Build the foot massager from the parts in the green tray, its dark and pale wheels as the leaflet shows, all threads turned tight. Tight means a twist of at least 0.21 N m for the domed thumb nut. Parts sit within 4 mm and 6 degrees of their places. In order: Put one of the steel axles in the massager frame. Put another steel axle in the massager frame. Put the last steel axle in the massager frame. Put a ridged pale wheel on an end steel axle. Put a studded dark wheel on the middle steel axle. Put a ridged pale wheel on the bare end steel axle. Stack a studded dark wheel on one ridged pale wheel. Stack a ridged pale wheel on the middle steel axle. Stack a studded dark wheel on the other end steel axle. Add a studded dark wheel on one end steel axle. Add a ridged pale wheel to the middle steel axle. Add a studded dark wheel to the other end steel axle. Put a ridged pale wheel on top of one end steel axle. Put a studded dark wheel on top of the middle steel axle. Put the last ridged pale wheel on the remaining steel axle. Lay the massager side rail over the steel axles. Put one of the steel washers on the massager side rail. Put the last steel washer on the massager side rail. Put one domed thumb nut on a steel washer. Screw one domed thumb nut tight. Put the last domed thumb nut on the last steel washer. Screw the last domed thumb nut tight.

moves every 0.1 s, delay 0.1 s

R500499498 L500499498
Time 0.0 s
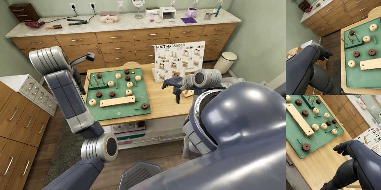C553 R537621339500600500446500584096t515488623i521606624m504606625r487607622l472604602e554630271 L426598335500600500554500416096t515512623i521394624m504394625r487393622l472396602e465602266 E467553

hold
R498499499500501501500
R496500500500503501500
R493501500500505502500e488503500
R491501500500506503500e483503499
R491503499499508503500e482503497
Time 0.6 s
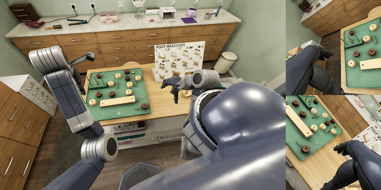C553 R535622339497600500451499587096t515488623i521606624m504606625r487607622l472604602e552630271 L426598335500600500554500416096t515512623i521394624m504394625r487393622l472396602e464602266 E467553

R491505497498510503500e481503494
R491507495497511503500e481502491
R492509493496512502500e481501488
R494512490495512501500e482501484
R497514487494512500500
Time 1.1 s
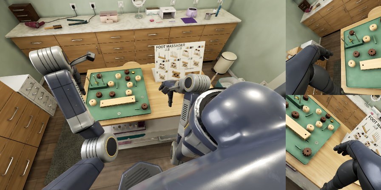C553 R530626337491599495470502595096t515488623i521606624m504606625r487607622l472604602e541632266 L426598335500600500554500416096t515512623i521394624m504394625r487393622l472396602e465602266 E467553

R500515484494512499500
R503515483494512498500
R505514482494511496500e497498480
R507513483494510495500e502498481
R510512483495509494500e503497482
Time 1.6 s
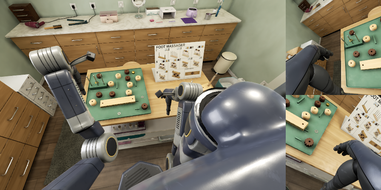C553 R532634329493599485491514599096t515488623i521606624m504606625r487607622l472604602e535631255 L426598335500600500554500416096t515512623i521394624m504394625r487393622l472396602e465602266 E467553

R510509486496507495500e503497485
R508506489497505496500e503498490
R505503492498503497500e503499494
R503501495499502498500
R501500498
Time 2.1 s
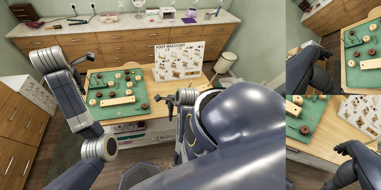C553 R536639323499598479504521598096t515488623i521606624m504606625r487607622l472604602e537630247 L426598335500600500554500416096t515512623i521394624m504394625r487393622l472396602e465602266 E467553

hold
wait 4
R499499497
hold
hold
hold
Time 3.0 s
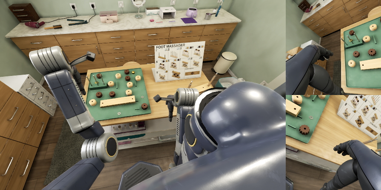C553 R536639323499598479505521598096t515488623i521606624m504606625r487607622l472604602e537629247 L426598335500600500554500416096t515512623i521394624m504394625r487393622l472396602e465602266 E467553

L499499499
L497497499501500500500
L493494500502499500500e493500502
L489491500504498500500e489500503
L486488500505498500500e486499504
L482485500505497500500e482498505
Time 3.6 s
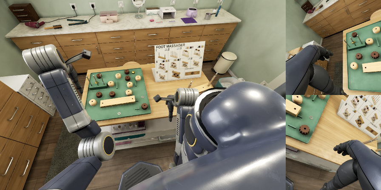C553 R536639323499598479504521598096t515488623i521606624m504606625r487607622l472604602e537629247 L423595336500600504556503417096t515512623i521394624m504394625r487393622l472396602e462602267 E467553

L478482500506497500500e478497505
L475479499507497500500e475497504
L472477497508496501500e471497503
L470476496508496501500e467498502
L468475494508496502500e464497500
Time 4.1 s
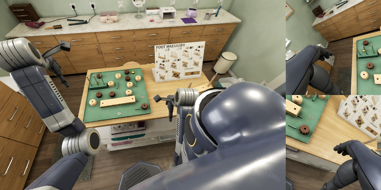C553 R536639323499598479504521598096t515488623i521606624m504606625r487607622l472604602e537629246 L409584337498599516561514422096t515512623i521394624m504394625r487393622l472396602e449601269 E467553

L466475491508496502500e462496497
L466475489508496502500e459496494
L466476486507496503500e457496491
L466479483506496504500e456495487
L467482481505497504500e456495482
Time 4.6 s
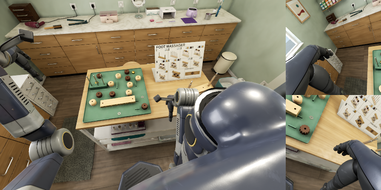C553 R536639323499598479504521598096t515488623i521606624m504606625r487607622l472604602e537629247 L390571332491595529565528430096t515512623i521394624m504394625r487393622l472396602e427598267 E467553

L468484479503497503500e456494478
L469488477502497503500e457493474
L470493475500497503500e459494470
L472497472499496502500e462493466
L474501471498496501500e465493463
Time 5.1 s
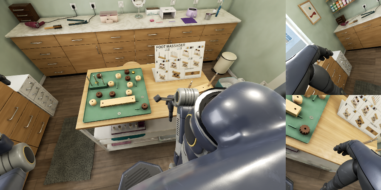C553 R537639323499598479504521598096t515488623i521606624m504606625r487607622l472604602e537629247 L372564320483593531568534435096t515512623i521394624m504394625r487393622l472396602e404595254 E467553

L475506469497497500500e469493460
L477510468495496499500e472493459
L479512467494496498500e476492458
L481515466494496497500e481493457
L484517465494495497500e485494457
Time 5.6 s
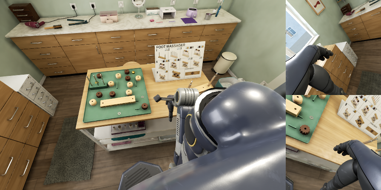C553 R537638323499598479504521598096t515488623i521606624m504606625r487607622l472604602e537629247 L359570302482596522573528437096t515512623i521394624m504394625r487393622l472396602e387591231 E467553

L486519465494495496500e489494459
L488520466494495495500e492493460
L491520467494495494500e495493464
L493519469494496494500e497494467
L495517471495496495500e499494471
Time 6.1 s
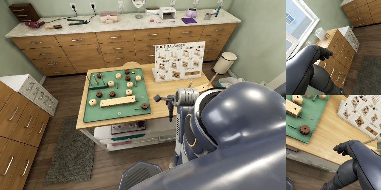C553 R537638323499598479505521598096t515488623i521606624m504606625r487607622l472604602e537629247 L352582283490599509581514443096t515512623i521394624m504394625r487393622l472396602e382588208 E467553

L497515474495496495500e501496474
L498513477496496495500e502496479
L499511481497497496500e502496482
L500509485498498497500e502498486
L501506489498498498500e501498491
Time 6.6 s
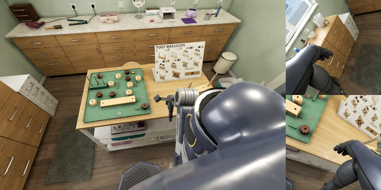C553 R537639323499598479505521598096t515488623i521606624m504606625r487607622l472604602e537629247 L350590270498600501585502448096t515512623i521394624m504394625r487393622l472396602e382586194 E467553

L502502494e500498496
L501500498
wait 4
L502499499
L503498499
L503498499
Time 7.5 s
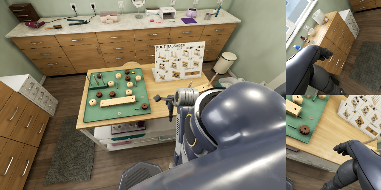C553 R537639323499598479505521598096t515488623i521606624m504606625r487607622l472604602e537629247 L350591268500600500586500449096t515512623i521394624m504394625r487393622l472396602e383586191 E467553

hold
hold
hold
B501499495
B503497487
B506495479
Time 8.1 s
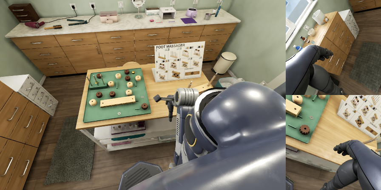C553 R537639323499598479505521598096t515488623i521606624m504606625r487607622l472604602e537629247 L350591268500600500586500449096t515512623i521394624m504394625r487393622l472396602e383586192 E467553

B508494471
B510492462
B511490454
B513488447
B515487441
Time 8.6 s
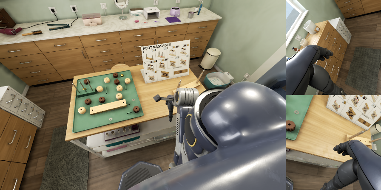C553 R537639323499598479505521598096t515488623i521606624m504606625r487607622l472604602e538629248 L351591268500600500586500449096t515512623i521394624m504394625r487393622l472396602e383586192 E467553

B516486435
B517485430
B518483427
B519483424
B519482422
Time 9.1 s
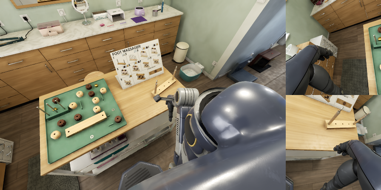C553 R537639323499598479505521598096t515488623i521606624m504606625r487607622l472604602e538629247 L351591268500600500586500449096t515512623i521394624m504394625r487393622l472396602e383586192 E467553

L503498499500500500500 B520482420
B520482420
B519483422
B518483424
B518483426
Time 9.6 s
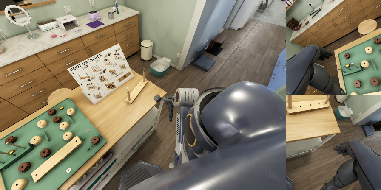C553 R537639323499598479505521598096t515488623i521606624m504606625r487607622l472604602e538629247 L351591267500600500586500449096t515512623i521394624m504394625r487393622l472396602e383585191 E467553

L502499499 B517484430
B516486435
B515487441
B514488447
B512490454
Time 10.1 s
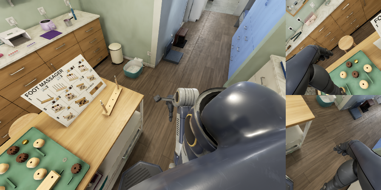C553 R537639323499598479504521598096t515488623i521606624m504606625r487607622l472604602e538629247 L351591267500600500586500449096t515512623i521394624m504394625r487393622l472396602e382586195 E467553

B509492462
B507494470
B506495478
B504497487
hold
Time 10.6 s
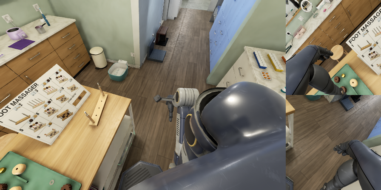C553 R537639323499598479504521598096t515488623i521606624m504606625r487607622l472604602e537629247 L351591267500600500586500449096t515512623i521394624m504394625r487393622l472396602e382586191 E467553

hold
hold
hold
hold
hold
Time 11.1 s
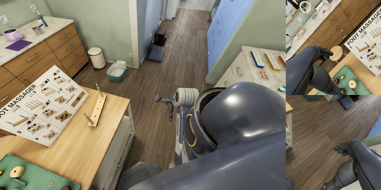C553 R537638323499598479505521598096t515488623i521606624m504606625r487607622l472604602e537629247 L351591268500600500586500449096t515512623i521394624m504394625r487393622l472396602e383586192 E467553

hold
R501505499e500505500 L501504499e500505500
R501512499e500512500 L501511499e500512500
R501518499e500518500 L502518499e500518500
R501524500e500519497 L502523499e501523500
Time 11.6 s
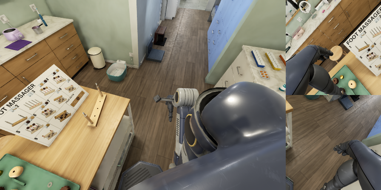C553 R536639323499598479504521598096t515488623i521606624m504606625r487607622l472604602e537630247 L350591268500600500586500449096t515512623i521394624m504394625r487393622l472396602e383587191 E467553

R502525500e500519496 L501524499e502524500
R502521500e500519498 L501521500e501521500
R501519499e500519500 L502518500e500519500
R501519499e500520500 L502518500e500519500
R501518500e500521502 L502517499e499519501
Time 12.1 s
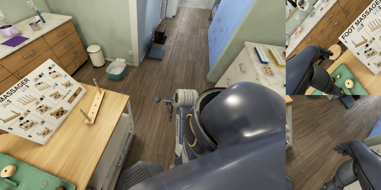C553 R536640323499598479504521598096t515488623i521606624m504606625r487607622l472604602e537629245 L350593268500600500586500449096t515512623i521394624m504394625r487393622l472396602e383587191 E467553

R501519500e500520501 L501519499e500520501
R502519500e500520501 L501518500e500519501
R502516499e501521504 L502515500e498516501
R501510499e501519507 L502508500e497511501
Re500509505
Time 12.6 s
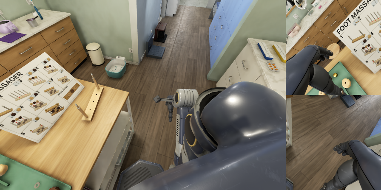C553 R537640323499598479504521598096t515488623i521606624m504606625r487607622l472604602e537629246 L350592268500600500586500449096t515512623i521394624m504394625r487393622l472396602e383586191 E467553

L501499499
hold
hold
R501500500
R501500500 E506500
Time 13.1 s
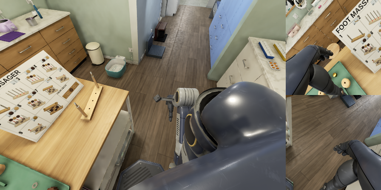C553 R537638323499598479505521598096t515488623i521606624m504606625r487607622l472604602e537629247 L350591268500600500586500449096t515512623i521394624m504394625r487393622l472396602e382585191 E467553

E525501
E555502
E587503
E616504
E635505
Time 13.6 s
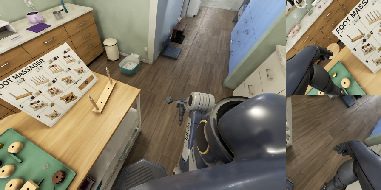C553 R555638314495598480524521595096t515488623i521606624m504606625r487607622l472604602e540629240 L361591296500600500574500433096t515512623i521394624m504394625r487393622l472396602e378585215 E479554

E642505
E638505
E622504
E595503
E561502
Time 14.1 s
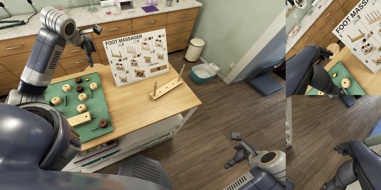C555 R599638255483598488582521554096t515488623i521606624m504606625r487607622l472604602e538629210 L445590372500600500509500400096t515512623i521394624m504394625r487393622l472396602e402585301 E521555

hold
hold
hold
hold
hold
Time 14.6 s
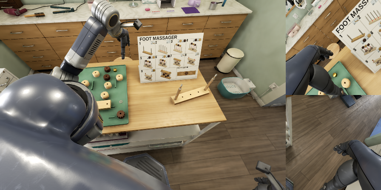C555 R603638233481598492591521536096t515488623i521606624m504606625r487607622l472604602e534628202 L476590381500600500488500401096t515512623i521394624m504394625r487393622l472396602e420584321 E533556

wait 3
Li501500500r500513502l500503502
Li502500500m501500500r501546492l502524507
Li502500500m502500500r502561468l506556494
Lr502550450l507561465
Lr501520456l504538454
Lr501504475l501510464
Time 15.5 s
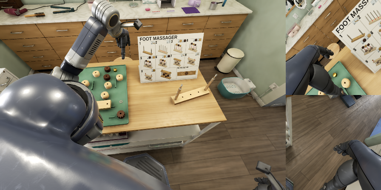C555 R603638233481598492591521536096t515488623i521606624m504606625r487607622l472604602e534628202 L476590381500600500488500401096t515512623i523394624m506394625r489456592l477452596e420584321 E533556

Ll500499488
Lt500499500l501500498
L497500498r500500498l501500498
L493501498i501502501m500502500
L485502497500499500500t500498501m500503500r500500499l500499497
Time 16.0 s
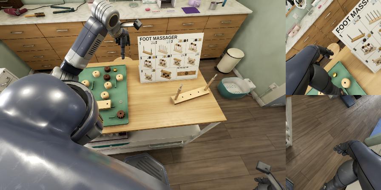C555 R603638233481598492591521536096t515488623i521606624m504606625r487607622l472604602e534628202 L476590381500600500488500401096t515511623i523394624m506394625r490460567l479462562e419585320 E533556

L476503497500498500500t500496501i500504501m500502500
L470504496500498500500t500494502i500502501
L467505496500498500500t500489502i500503501m500503500r500500499l500500499
L466506496t500497500i500504500m500505500r500500501l501500500
L466506496500498500500t500498499i500504500m500505500r500500501e486507478
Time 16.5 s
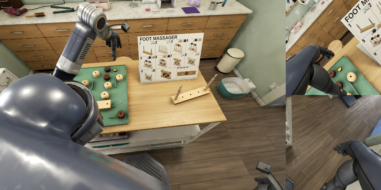C555 R603638233481598492591521536096t515488623i521606624m504606625r487607622l472604602e534628202 L464592380500600500491500400094t515507625i524398625m506396625r490460566l478461559e414589312 E533556

L465505496t500500499m500505500r500500501
L465505495500498500500t500498499i500503499m500505500
L466505495500498500500t500497500i500504500m500505500
L466506496500498500500t500496500i500504500m500505500
L465505496501498500500i500501500m500501500
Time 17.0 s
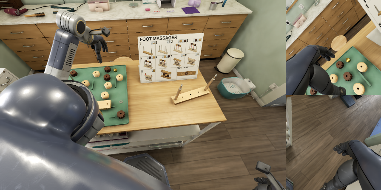C555 R603638233481598492591521536096t515488623i521606624m504606625r487607622l472604602e534628202 L443596378500600500495500400080t515501624i524405625m506405625r490460566l479461559e408593301 E533556

L465505496501498501500t500487501i500505501m500505500r500500498l500500499e492503482
L466505495500498501500t500495500i500504500m501505500r500500499l500500501
L466505495500497500500t500496500i500504500
L466505495t500500499m500505500r500500501l500500501e505512492
L465504495500498500500t500497500i500503500m500505500e511516498
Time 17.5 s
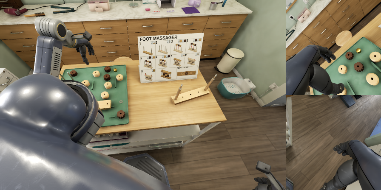C555 R603638234481598492591521536096t515488623i521606624m504606625r487607622l472604602e534629202 L423600376500600500499500400065t515492625i524411626m507412625r490460565l479461560e405596291 E533556

L466505494500498500500i500504500m500505500e511514500
L466505494500498501500t500496500i500505500m500505500e508510499
L466505494500498501500t500496500i500504500m500504500e506507500
L466505494500498500500t500496500i500504500m500505500e504505501
L466505494500498500500t500496500i500504500m500504500e504503502
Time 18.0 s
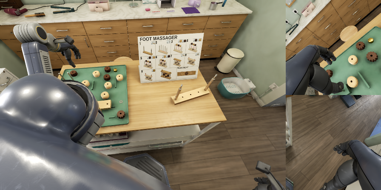C555 R603638233481598492591521536096t515488623i521606624m504606625r487607622l472604602e534629202 L404603374500600500502500400055t515488624i524416626m506419625r490460566l479461560e410602291 E533556

L466505494500498501500t500496500i500505500m500505500e503501502
L466505494500497501500t500496500i500505500m500504500e502501503
L466505493t500496500i500505500m500505500e501500504
L467505493500498500500t500496500i500506500m500504500e498497502
L466506493500498500500t500496500i500506500m500504500e499496504
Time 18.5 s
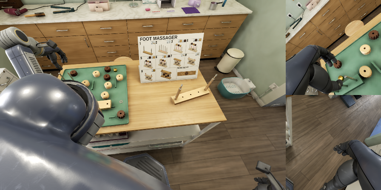C555 R603638233481598492591521536096t515488623i521606624m504606625r487607622l472604602e534629202 L384606371500600500506500400042t515482624i524423626m506426625r490460566l479461560e411603292 E533556

L466507493500498501500t500496500i500506500m500504500e498495504
L467508494501498501500t500496500i500506500m500504500
L469509494501497501500t500496500m500504500e496495502
L473511494t500496500i500504500m500503500e499496505
L481510496500499500500t500496499i500503499e499497504
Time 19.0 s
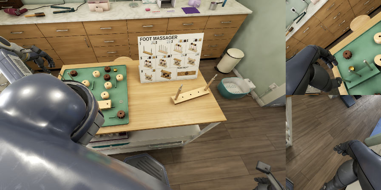C555 R603638233481598492591521536096t515488623i521606624m504606625r487607622l472604602e534629202 L366611368500600500511500401029t515476625i524432626m506432625r490460566l479461560e409600294 E533556

L488506497t500490497i500506498m500505498r500500498l500500498
L495503498t500499500i500501500m500501500r499500500l500500499
Lt500495499i500502500m500502499r500500499l500500499
Lt501492498i499503499m500504499r500500497l501500497
Lt500502501i500498500m500498501r500500501l500500501
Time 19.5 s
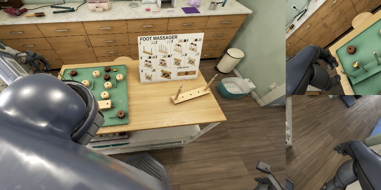C555 R603637233481598492591521536096t515488623i521606624m504606625r487607622l472604602e534629202 L360615367501600500511500401018t515470623i524436625m506436625r490460565l478461559e409599295 E533556

hold
L502501499t499507502r500500502l500500502
L504504499
L505508499
L505512499
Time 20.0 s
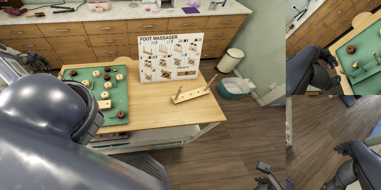C555 R603637233481598492591521536096t515488623i521606624m504606625r487607622l472604602e534629202 L360616367500600500512500401022t515472624i524435625m506434626r490460566l478461560e409600294 E533556

L504514499
L502515499
L501513499
L501509499
L500505499
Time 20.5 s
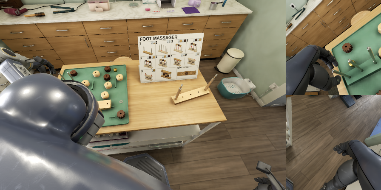C555 R603637233481598492591521536096t515488623i521606624m504606625r487607622l472604602e534629202 L362623367500600500512500401022t515472624i524435625m506434626r490460566l478461560e412604293 E533556

hold
hold
Lt500498500m500502500
Lt500495500i500504500m500506500
hold
Lt500495500i500504500m500506500
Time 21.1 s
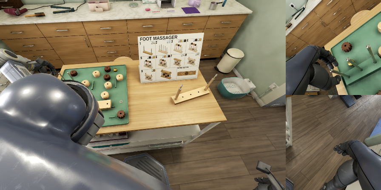C555 R603637233481598492591521536096t515488623i521606624m504606625r487607622l472604602e534629202 L362625368500600500512500401021t515471624i524435625m506435626r490460566l478461560e412604293 E533556

Lt500496500i500504500m500506500
Lt500496500i500504500m500506499
Lt500496500i500504500m500506499
Lt500496500i500504500m500505500
Lt500496500i500504500m500504500
